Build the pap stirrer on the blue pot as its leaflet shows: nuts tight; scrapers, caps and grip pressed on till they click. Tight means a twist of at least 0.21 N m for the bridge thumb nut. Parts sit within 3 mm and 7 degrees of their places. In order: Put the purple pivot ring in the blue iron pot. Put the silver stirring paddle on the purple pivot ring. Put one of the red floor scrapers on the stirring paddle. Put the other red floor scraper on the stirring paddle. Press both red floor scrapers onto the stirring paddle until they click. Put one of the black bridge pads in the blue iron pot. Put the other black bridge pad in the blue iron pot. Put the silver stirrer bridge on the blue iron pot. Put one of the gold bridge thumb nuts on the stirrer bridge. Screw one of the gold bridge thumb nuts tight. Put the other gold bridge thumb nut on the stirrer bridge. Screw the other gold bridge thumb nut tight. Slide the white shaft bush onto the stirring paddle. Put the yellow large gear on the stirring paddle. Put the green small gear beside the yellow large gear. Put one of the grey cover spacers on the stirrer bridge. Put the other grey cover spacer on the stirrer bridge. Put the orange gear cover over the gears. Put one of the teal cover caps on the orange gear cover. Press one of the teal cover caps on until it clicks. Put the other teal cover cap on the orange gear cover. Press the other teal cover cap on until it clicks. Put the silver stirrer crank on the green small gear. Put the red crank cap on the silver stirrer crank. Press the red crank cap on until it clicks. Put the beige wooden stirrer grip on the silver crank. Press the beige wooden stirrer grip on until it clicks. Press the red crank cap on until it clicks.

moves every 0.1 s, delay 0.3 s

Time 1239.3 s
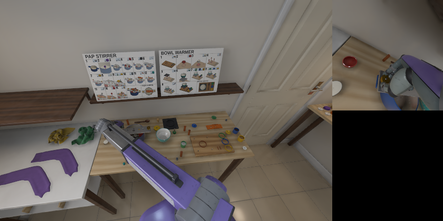C543 R409692401500600500522500598015t515532622i524562623m506562622r492529567l483531560e426638358

Rt499497500i500504500m500503500r500500502l500500502
Rt500495500i500506500m500505501
Rt501496500m500505501r500501505l500500506
Ri499503500m500503500r500502506l500501507
Rt501499500i499501500r500502506l499501507
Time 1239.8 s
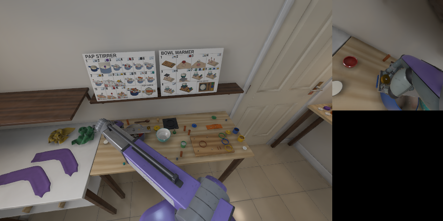C543 R409692401500600500522500598023t513528622i525566623m506567622r492529569l483531560e425638358

R501499500500497500500t501500500m500499500l499501505
R501500500500480501500r499501502
R502500500500462501500l500501502
R502500499500452500500r500500501
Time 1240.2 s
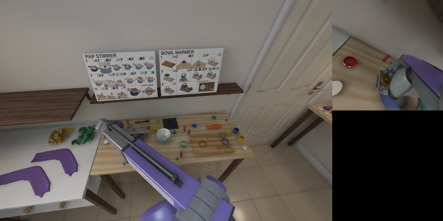C543 R409692401500600500522500598031t514525622i524570623m506571623r492531575l482531567e425638358

R502499500500453500500
R501499500501470501500l501500501
hold
hold
